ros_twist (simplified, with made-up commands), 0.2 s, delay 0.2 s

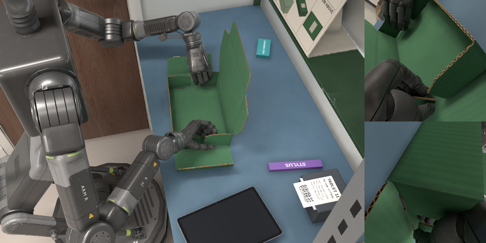R 412 -190 20, 76 -29 -58, 38 93 3, 14, tips 15 31 124, 20 60 125, 5 60 125, -12 61 122, -28 63 109. L 472 79 25, 13 -3 -99, 20 98 -1, 0, tips 15 -39 123, 20 -50 124, 3 -53 125, -12 -55 121, -27 -57 108. Base. Camera 127 -851 1036, 18 60 -78, 94 -33 -4

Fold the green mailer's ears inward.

right_twist: {linear: {x: 0.023, y: -0.009, z: 0.001}, angular: {x: 0.00, y: 0.00, z: 0.00}}
right_gripper: {position: 0.011}
right_thumb: {thumb_x: -0.001, thumb_y: 0.006, thumb_z: 0.000}
right_index: {index_x: 0.000, index_y: -0.030, index_z: 0.000}
right_middle: {middle_x: -0.008, middle_y: -0.016, middle_z: 0.000}
right_ring: {ring_x: 0.000, ring_y: -0.025, ring_z: 0.000}
right_little: {little_x: 0.005, little_y: -0.021, little_z: 0.000}
left_twist: {linear: {x: 0.000, y: 0.000, z: 0.000}, angular: {x: 0.00, y: 0.00, z: 0.00}}
left_gripper: {position: 0.000}
left_thumb: {thumb_x: 0.000, thumb_y: 0.000, thumb_z: 0.000}
left_index: {index_x: 0.000, index_y: 0.000, index_z: 0.000}
left_middle: {middle_x: 0.000, middle_y: 0.000, middle_z: 0.000}
left_ring: {ring_x: 0.000, ring_y: 0.000, ring_z: 0.000}
left_little: {little_x: 0.000, little_y: 0.000, little_z: 0.000}
cmd_vel: {linear: {x: 0.000, y: 0.000}, angular: {z: 0.00}}
